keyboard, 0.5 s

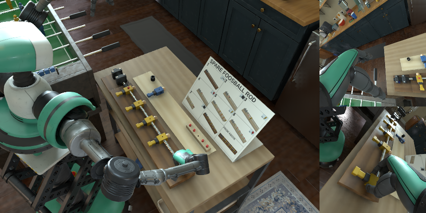R 83 1055 536, 1 100 0, -51 0 86, 15, tips 15 25 124, 15 66 125, 7 45 63, -10 43 56, -22 42 51. L -253 621 1084, 0 100 0, -60 0 -80, 96, tips 15 12 123, 21 -106 124, 4 -106 125, -13 -107 122, -28 -104 102. Base. Camera 1890, 0 77 64, 100 0 0

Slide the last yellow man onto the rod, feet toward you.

R> z10 thumb -3 -29 6 index -3 29 7 middle 0 -1 3 ring 0 -1 2 little -1 -1 2
